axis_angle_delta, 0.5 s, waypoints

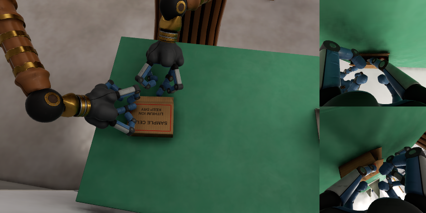R 586 -142 55, -37 55 -75, -42 62 66, 12, tips 0 4 176, 34 0 133, 0 35 132, -34 0 132. L 511 -62 39, 67 -7 -74, -49 71 -51, 13, tips 0 -1 178, 35 0 132, 0 -34 132, -34 0 132. Base. Camera 832 14 708, -37 -9 -93, -16 99 -3

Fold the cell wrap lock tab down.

right position: -0.2 0.1 -0.8; rotation: -0.99 0.00 0.15 0.3; gripper: 3.4; thumb: 0.0 -2.2 1.1; index: 0.0 0.0 0.0; middle: 0.0 0.0 0.0; ring: 0.0 0.0 0.1
left position: 0.7 1.5 1.9; rotation: -0.02 -0.47 0.88 1.9; gripper: 1.4; thumb: 0.0 0.1 0.0; index: 0.0 0.0 0.0; middle: 0.0 0.0 0.0; ring: 0.0 0.0 0.0
base: 0.0 0.0 0.0
